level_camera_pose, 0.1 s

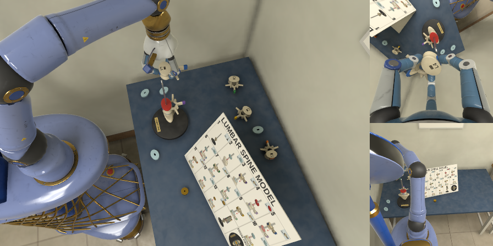R -81 620 468, 0 100 0, -68 0 73, 39, tips 0 -28 147, 21 12 145, -25 15 147. Base. Camera 1001, -3 91 42, 100 3 0
R480655367500600500432500573039t500500500i500500500m500500500 B500500500

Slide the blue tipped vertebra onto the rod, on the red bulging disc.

R479655367500600501431500573024t500508497i497498499m510491496
